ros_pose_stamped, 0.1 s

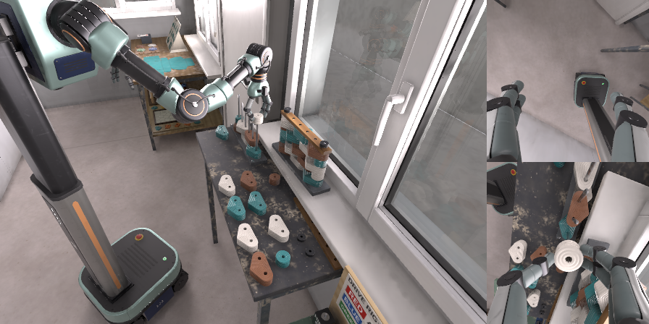R 519 -461 220, 0 0 -100, 97 -24 0, 36, tips 0 -27 145, 12 26 147, -12 26 146. L 424 326 176, 0 0 -100, 0 -100 0, 126, tips 0 75 145, 12 -74 147, -12 -74 147. Base. Camera -296 -1039 782, 61 49 -62, 62 -78 0
right_pose: {position: {x: 0.5190, y: -0.4605, z: 0.2203}, orientation: {x: 0.787, y: 0.617, z: 0.001, w: 0.002}}
right_gripper: {position: 0.0359}
right_thumb: {thumb_x: 0.0000, thumb_y: -0.0270, thumb_z: 0.1449}
right_index: {index_x: 0.0115, index_y: 0.0257, index_z: 0.1465}
right_middle: {middle_x: -0.0115, middle_y: 0.0263, middle_z: 0.1461}
left_pose: {position: {x: 0.4242, y: 0.3263, z: 0.1762}, orientation: {x: 1.000, y: 0.000, z: 0.000, w: 0.000}}
left_gripper: {position: 0.1261}
left_thumb: {thumb_x: 0.0000, thumb_y: 0.0751, thumb_z: 0.1454}
left_index: {index_x: 0.0115, index_y: -0.0741, index_z: 0.1465}
left_middle: {middle_x: -0.0115, middle_y: -0.0741, middle_z: 0.1465}
base: {forward: 0.0000, left: 0.0000, turn_left: 0.000}

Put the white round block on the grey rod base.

right_pose: {position: {x: 0.5197, y: -0.4602, z: 0.2151}, orientation: {x: 0.787, y: 0.617, z: 0.001, w: 0.002}}
right_gripper: {position: 0.0211}
right_thumb: {thumb_x: 0.0000, thumb_y: -0.0116, thumb_z: 0.1400}
right_index: {index_x: 0.0115, index_y: 0.0139, index_z: 0.1429}
right_middle: {middle_x: -0.0115, middle_y: 0.0146, middle_z: 0.1429}
left_pose: {position: {x: 0.4243, y: 0.3264, z: 0.1761}, orientation: {x: 1.000, y: 0.000, z: 0.000, w: 0.000}}
base: {forward: 0.0000, left: 0.0001, turn_left: 0.000}
